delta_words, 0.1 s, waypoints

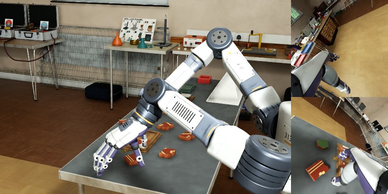R -28 618 1357, 4 100 4, -73 0 68, 71, tips 15 4 125, 24 90 125, 6 90 125, -10 40 66, -21 39 59. L -60 469 870, 0 100 0, 96 0 27, 96, tips 15 12 123, 21 -106 124, 4 -106 125, -13 -107 122, -28 -104 102. Base. Camera 688, 0 30 95, 100 -2 0

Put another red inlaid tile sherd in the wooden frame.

R left 10 down 2 near 36 tipaway 1 cw 12 tipright 1 open 4t500498500i500502500m500502500r500500499l501500500 L away 1 B500500500
